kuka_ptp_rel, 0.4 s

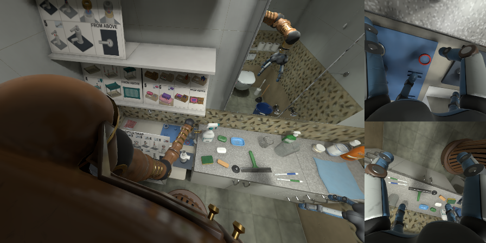R joints 105 76 -99 134 74 -93 -61, 389 -507 478, 0 0 -100, 0 100 0, 195, tips 0 -110 179, 109 0 179, 0 109 179, -109 0 179. L joints -15 8 24 77 -3 -85 74, 578 287 57, -2 0 -100, -12 -99 0, 86, tips 0 59 179, 142 0 161, 0 -47 178, -144 0 160. Torso joints 687. Base. Head 33 54. Camera 97 36 1122, 49 32 -81, 54 -84 0

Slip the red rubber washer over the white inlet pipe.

R: PTP_REL {A1 -0.11, A2 -0.01, A3 0.01, A4 -0.11, A5 0.01, A6 -0.01, A7 0.01}
L: PTP_REL {A1 0.29, A2 0.70, A3 0.04, A4 -1.72, A5 -0.50, A6 0.61, A7 -0.32}
L: GRIP(55.7)
L: SET_thumb({thumb_x 0.0, thumb_y -17.0, thumb_z -9.0})
L: SET_middle({middle_x 0.0, middle_y 7.9, middle_z -11.4})
